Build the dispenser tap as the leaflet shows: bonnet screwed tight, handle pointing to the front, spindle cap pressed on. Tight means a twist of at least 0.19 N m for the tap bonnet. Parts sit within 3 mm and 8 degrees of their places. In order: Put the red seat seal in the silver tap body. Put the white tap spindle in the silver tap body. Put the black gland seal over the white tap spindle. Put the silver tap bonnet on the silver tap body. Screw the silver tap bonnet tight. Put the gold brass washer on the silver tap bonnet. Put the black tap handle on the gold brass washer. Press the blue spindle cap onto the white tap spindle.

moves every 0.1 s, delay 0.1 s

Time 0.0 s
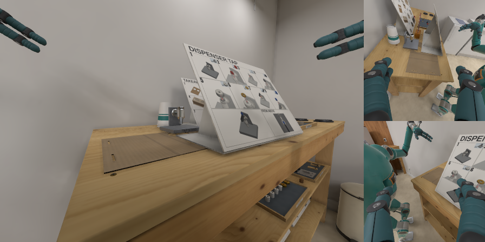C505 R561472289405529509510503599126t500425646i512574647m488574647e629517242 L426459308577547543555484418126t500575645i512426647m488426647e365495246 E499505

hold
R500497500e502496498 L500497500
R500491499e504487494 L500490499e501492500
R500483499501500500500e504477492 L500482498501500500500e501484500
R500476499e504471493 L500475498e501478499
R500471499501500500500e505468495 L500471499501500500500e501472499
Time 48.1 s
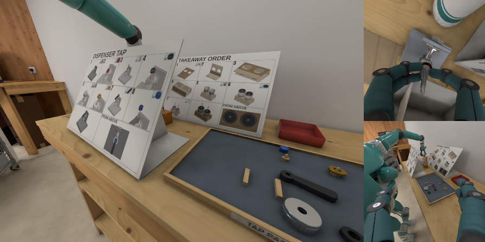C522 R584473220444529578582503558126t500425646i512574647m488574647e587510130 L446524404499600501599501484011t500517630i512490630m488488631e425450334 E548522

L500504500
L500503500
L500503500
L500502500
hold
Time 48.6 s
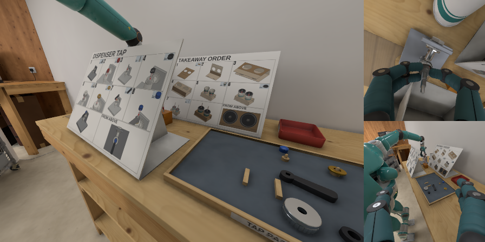C522 R584473220444529578582503558126t500425646i512574647m488574647e587510130 L447526404499600501599501484011t500517630i512490630m488488631e426451335 E548522

hold
Lt500498500i500502499m500504498
Lt500499500i500501500m500501500
Lt500501500i500499500m500499500
Lt500502500i500497500m500497500
Lt500504500i500496500m500496500
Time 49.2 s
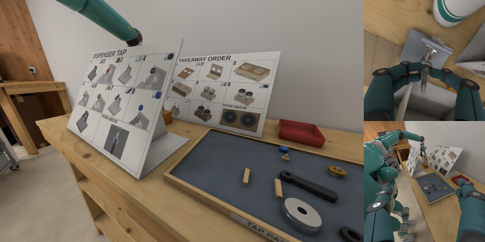C522 R584473220444529578582503558126t500425646i512574647m488574647e587510130 L447526405499600501599501484013t500518630i512489631m488487631e426451335 E548522

Li500496500
hold
Lt500499500i500496500m500498500
hold
hold
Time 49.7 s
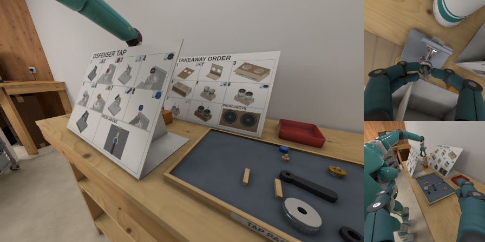C522 R584473220444529578582503558126t500425646i512574647m488574647e587510130 L447526404499600501599501484020t500521630i512484631m488484631e426451335 E548522

hold
hold
L500488500t500504500i500495500m500495500
L500474500e499490497
L500462500501501500500e499484496
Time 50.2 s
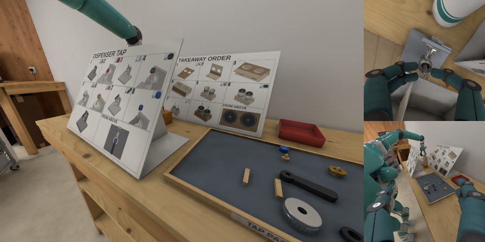C522 R584473220444529578582503558126t500425646i512574647m488574647e587510130 L447522404499600501599501484024t500521630i512480631m488480631e425450334 E548522

L500454500
L500447500503502501500
L500439500505503501500
L500436499507504500500t500500499
L502437497508505500500
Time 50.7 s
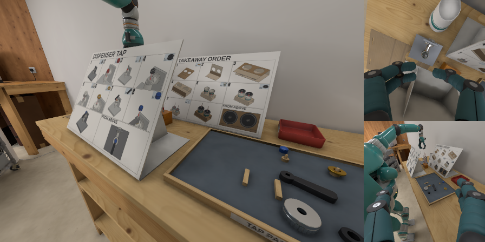C522 R584473220444529578582503558126t500425646i512574647m488574647e587510130 L446494404499600507598502480029t500524630i512477631m488478631e423441331 E548522

L510441487509508501500
L519448476510511502500
L526463465511513501500
L531477457511515501500
L535488453511517501500
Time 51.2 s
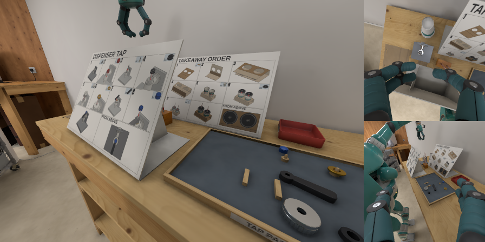C522 R584473220444529578582503558126t500425646i512574647m488574647e587510130 L456468393501597526593509463029t500523629i512477631m488478631e413436324 E548522

L538494450510519502500
L539499448510521502500
L540501448509523502500
L540502448508524502500
L540502448507526502500
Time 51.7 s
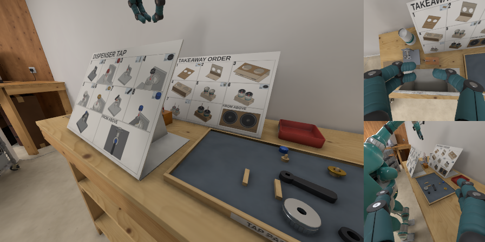C522 R584473220444529578582503558126t500425646i512574647m488574647e587510130 L477465366511589543572523435029t500523629i512477631m488478631e404439321 E548522

L540503449506527503500
L540503449504528504500e514484501
L540502449503529505500e518480501
L540501449502530505500e522477500
L541502450502531505500e526478501
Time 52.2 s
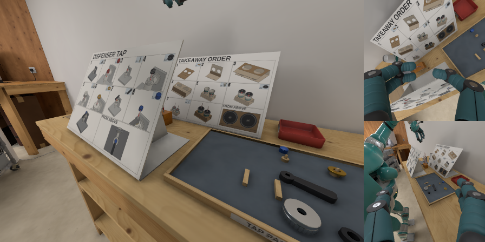C522 R584473220444529578582503558126t500425646i512574647m488574647e587510130 L499465339527586544529536411029t500523629i512477631m488478631e410433321 E548522

L540501450503531505500
L540502450503532505500
L540501450502532506500
L541500450501531507500e542477496
L541501450500531508500e545477493
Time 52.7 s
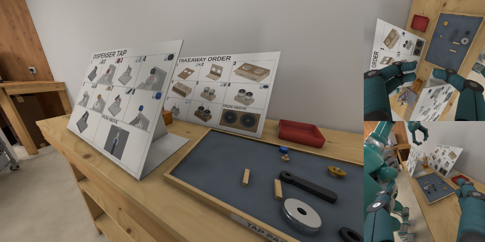C522 R584473220444530578582503558126t500425646i512574647m488574647e587510130 L524465309539588527466541415029t500523629i512477631m488478631e432418321 E548522

L541504451500531509500e549481492
L541507451500530509500e556487491
L539517454499527510500e559494491
L536527457499525511500e561500489
L530540464500522511500
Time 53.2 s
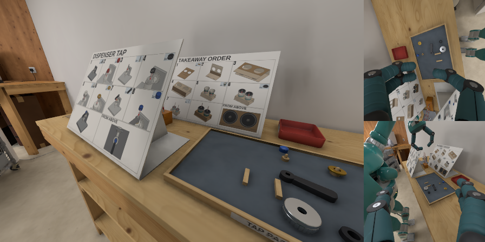C522 R584473220444530578582503558126t500425646i512574647m488574647e587510130 L543471285533594510425532442029t500523629i512477631m488478631e456412317 E548522

L523552472500518512500
L515557482499514511500e547522496
L508561490499510510500e539525498
L503563496499507509500e534530501
L502563498499506509500e530531501
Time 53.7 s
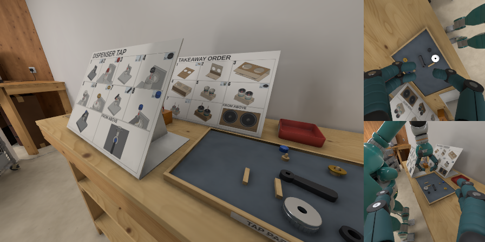C522 R583473219444529578582503558126t500425646i512574647m488574647e587510130 L553500274513599503407513466029t500523629i512477631m488478631e485421313 E548522

L501564500499505508500e528533501
L500559500499503505500e524532500
L500550500500502503500e519528500
L500541500500501502500e515523499
L499532500500501501500
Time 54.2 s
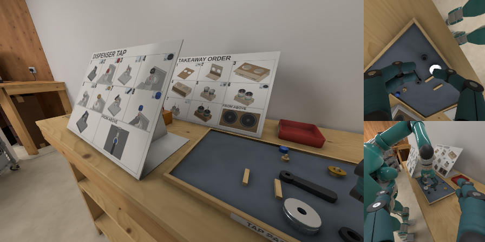C522 R584473220444529578582503558126t500425646i512574647m488574647e587510130 L553531274502600501404502473029t500523629i512477631m488478631e499438313 E548522

L500524500
L500515500
L500509500
hold
L500501500
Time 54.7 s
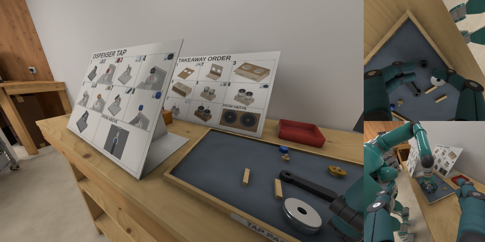C522 R584473220444529578582503558126t500425646i512574647m488574647e587510130 L553541274501600501404501473029t500523629i512477631m488478631e503444313 E548522

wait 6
L500501500
L500503500
L500506500
L500506500499499500500
L501506500
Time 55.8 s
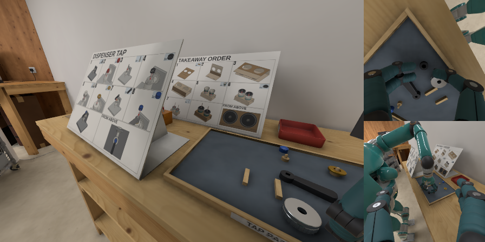C522 R584473220444529578582503558126t500425646i512574647m488574647e587510130 L553543274501600501404501473029t500523629i512477631m488478631e503445313 E548522

L501505500
L500506500
L500506500
L500506500
L500505500
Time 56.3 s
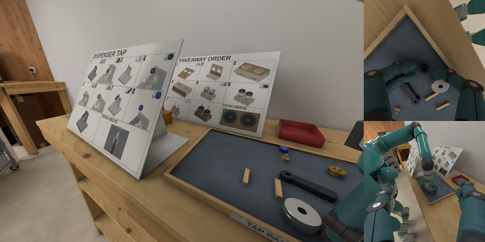C522 R584473220444529578582503558126t500425646i512574647m488574647e587510130 L553546274501600500404501473029t500523629i512477631m488478631e504448313 E548522

L500504500
L500503500
L500503500
L500503500
L500503500
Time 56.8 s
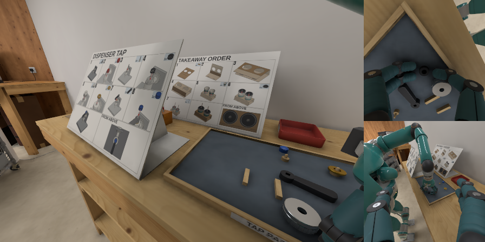C522 R584473220444529578582503558126t500425646i512574647m488574647e587510130 L553548274501600501404501473029t500523629i512477631m488478631e504449313 E548522

L500502500
L500503500
Lm500499500
L500500500
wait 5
L499500500t500495500i500505500m500504500
Lm500505500
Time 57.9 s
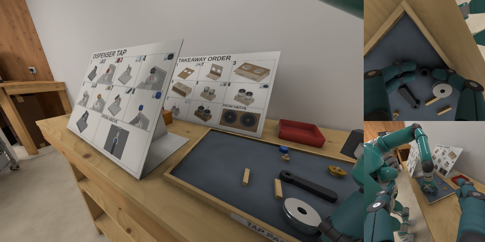C522 R584473220444529578582503558126t500425646i512574647m488574647e587510130 L553549274501600501404501473029t500523629i512477631m488478630e505450313 E548522

Li500505500
Lt500497500i500505500m500505500
Li500505500m500505500
Lt500498500i500505500m500505500
Lt500497500i500505500m500505500
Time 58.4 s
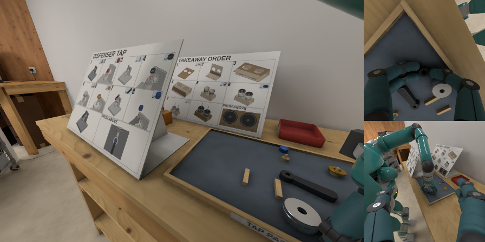C522 R584473220444529578582503558126t500425646i512574647m488574647e587510130 L553549274501600501404501473016t500518629i512485631m488484630e504450313 E548522

Lt500496500i500505500m500505500
Lt500501500i500505500m500499500
L500501500t500500499i500501499m500501499
Lt500497498i500501498m500503498
Lm500503499
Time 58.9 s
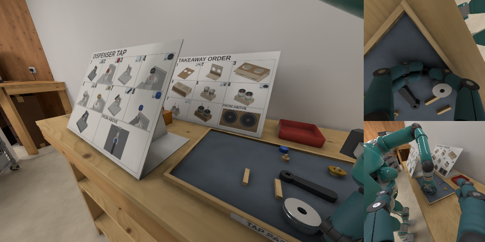C522 R584473220444529578582503558126t500425646i512574647m488574647e587510130 L553548274501600501404501473012t500517630i512490631m488487631e504450313 E548522

L500501500t500498499m500502499
Lt500498499
hold
L500501500i500501500
hold
hold
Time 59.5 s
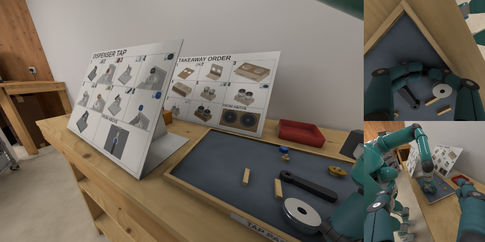C522 R584473220444529578582503558126t500425646i512574647m488574647e587510130 L553549274501600501404501473011t500516629i512489630m488487630e505450313 E548522

hold
Lt500497499i500502499
Lm500503499
Lt500496499i500503499
hold
L500497500
L500488500
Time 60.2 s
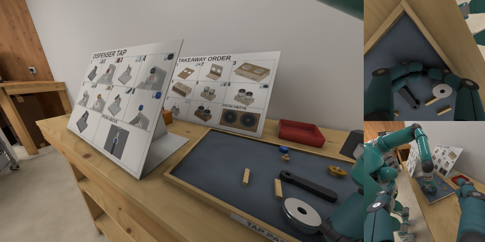C522 R584473220444529578582503558126t500425646i512574647m488574647e587510130 L553549274501600501404501473010t500516629i512489630m488487630e505450313 E548522

L500475500t500498499i500502499
L500463501m500503499
L500455501500499499500
L500447500501498497500e482466500
L500441500501497495500e478463499
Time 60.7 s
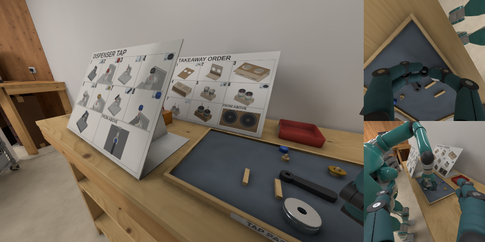C522 R584473220444529578582503558126t500425646i512574647m488574647e587510130 L553534274502600501404502472010t500515629i512489630m488487631e500441314 E548522

L500437500501496493500e473464500
L499436500501494492500e471465499
L499437501500493491500e470468498
L499438501500492490500e468472499
L498435502500491488500e465473498
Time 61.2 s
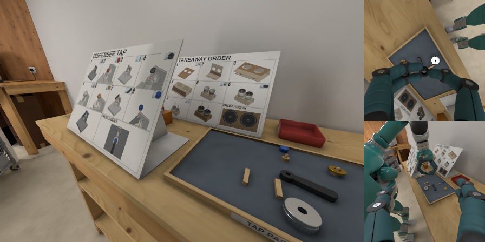C522 R584473220444529578582503558126t500425646i512574647m488574647e587510130 L553500274516599503408516463010t500515629i512489630m488487631e485422314 E548522

L494440507499489489500e464477499
L483449520499484489500
L473461533499478488500
L465474543499474489500
L462484548498472490500e438504511
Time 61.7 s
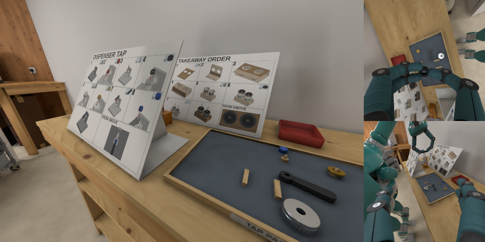C522 R584474219444529578582503558126t500425646i512574647m488574647e587510130 L546471282536593509427534441010t500515629i512489630m488487631e461412316 E548522

L461493549498470491500m500504498
L460497548498469491500t500497499i500503499
L460498549498468493500
L461500550496468495500e459519504
L461501550496467495500m500504498e463520502
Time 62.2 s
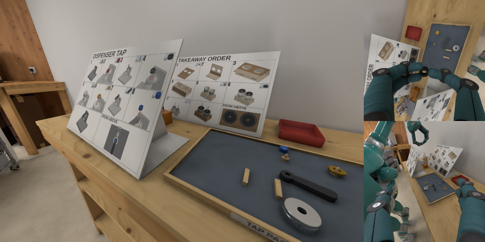C522 R584473219444529578582503558126t500425646i512574647m488574647e587510130 L525465308542586527477539411010t500515629i512489630m488488631e431418321 E548522

L461500549496467495500e467521501
L461500549495467495500e472521500
L462499550496468495500
L462499550496469496500
L462500550495469496500
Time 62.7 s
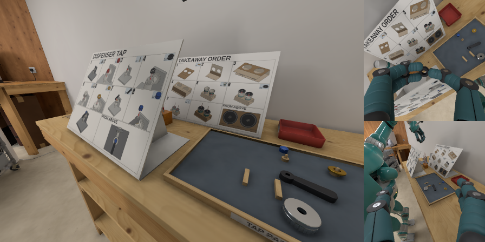C522 R584473219444529578582503558126t500425646i512574647m488574647e587510130 L503466335531586541536529412010t500515629i512489631m488488631e412431321 E548522

L462499551493470497500
L461499551492472498500
L461499551491473498500
L462499551490474499500
L463499551490476499500
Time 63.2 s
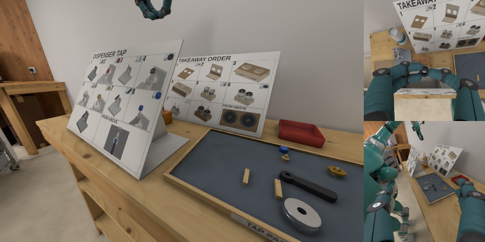C522 R584473220444529578582503558126t500425646i512574647m488574647e587510130 L480466363513591540579514441010t500515629i512489631m488488631e405438321 E548522

L463501551489477499500
L463506551489479499500e515492505
L464513550489481500500e520490506
L467524546490482500500
L471536541490484500500
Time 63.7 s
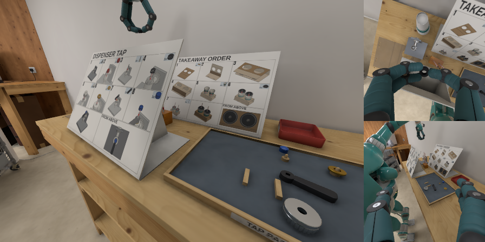C522 R584473220444529578582503558126t500425646i512574647m488574647e587510130 L457470392501598519598503480010t500515629i512489631m488488631e414435325 E548522

L478548532491488500500
L485556524492491500500
L492557514494494500500
L496555507495496500500
L498548502497498500500
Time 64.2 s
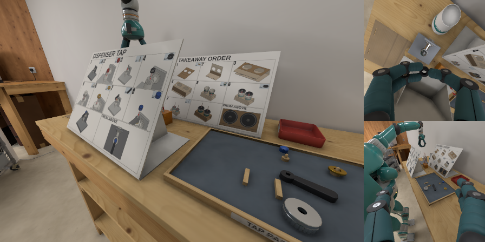C522 R584473220444530578582503558126t500425646i512574647m488574647e587509130 L447494404499600505600501498010t500515629i512489631m488488631e424441331 E548522

L500540500498499500500
L500529500
L501521500
L501513500t500498500i500502499e502499500
L500507500e502499501
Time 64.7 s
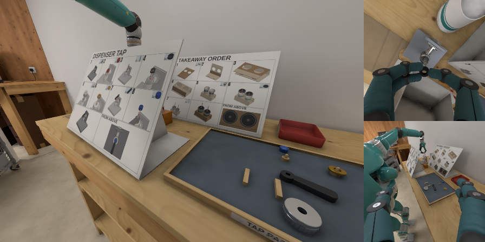C522 R584473220444529578582503558126t500425646i512574647m488574647e587509130 L447514405499600501600501500010t500515629i512489631m488488631e425447334 E548522

hold
hold
hold
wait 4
L501501500
L502504500
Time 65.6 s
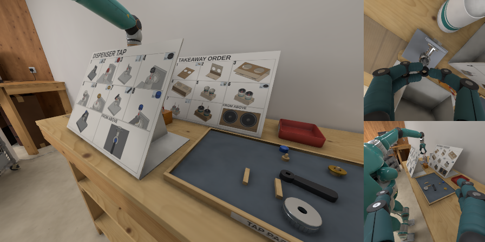C522 R584473220444529578582503558126t500425646i512574647m488574647e587509130 L447515405499600501600501500010t500516630i512489631m488488631e426447334 E548522

L502506500
L501506500500499500500
L500505500
L500505500
L500506500
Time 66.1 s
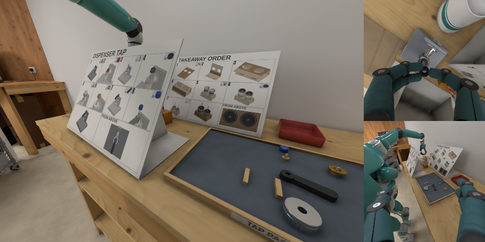C522 R584473220444529578582503558126t500425646i512574647m488574647e587509130 L447518405499600501600501501010t500516630i512489631m488488631e426448334 E548522

L500506500
L500506500
L500506500
L500506500
L500505500
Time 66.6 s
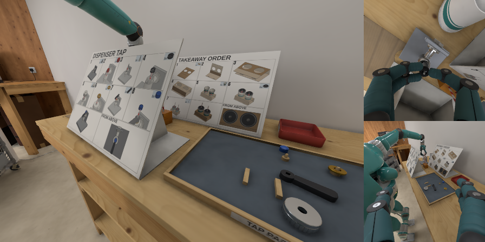C522 R584473220444529578582503558126t500425646i512574647m488574647e587509130 L447521405499600501600501501010t500516630i512489631m488488631e426449334 E548522

L500505500
L500506500
L500506500
L500500500
hold
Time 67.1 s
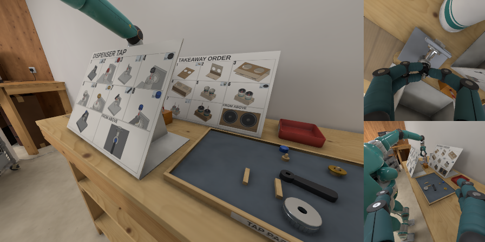C522 R584473220444529578582503558126t500425646i512574647m488574647e587509130 L447524405499600501600501501011t500516630i512489631m488488631e426450335 E548522

hold
hold
hold
hold
hold
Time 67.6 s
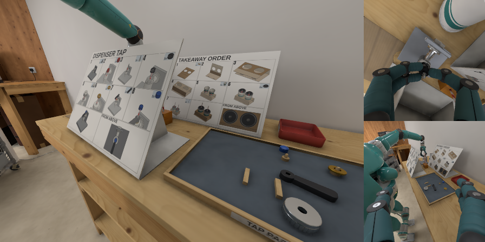C522 R584473220444529578582503558126t500425646i512574647m488574647e587509130 L447523405499600501600501501011t500516630i512489631m488488631e426450335 E548522

hold
L500497500
L500495500
hold
L500499500
hold
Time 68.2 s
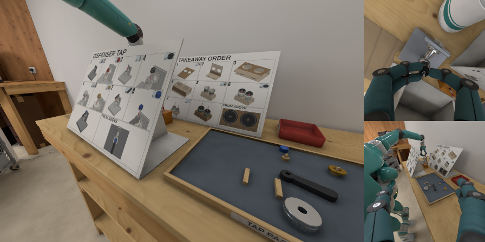C522 R584473220444529578582503558126t500425646i512574647m488574647e587509130 L447522405499600501600501501011t500516630i512489631m488487631e426449334 E548522

hold
hold
L500500500499500501500t500497498i500501500
L500500500498500502500
L500502499498500502500
L500504499
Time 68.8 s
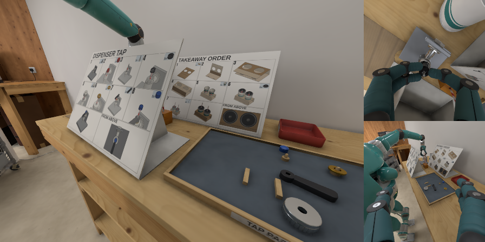C522 R584473220444529578582503558126t500425646i512574647m488574647e587509130 L447522405497600499600503501011t500516629i512489631m488487631e427450335 E548522

L499505500
L500506500
L500505500
L500504500i500502499
L500503500
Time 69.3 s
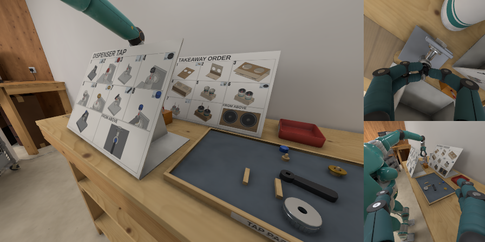C522 R584473220444529578582503558126t500425646i512574647m488574647e587509130 L447525404496600499600504501010t500516629i512489631m488488631e428451335 E548522

L500503500t500497499
L500502500
hold
hold
Lt500498499m500503499
Lt500499500i500501500m500501500
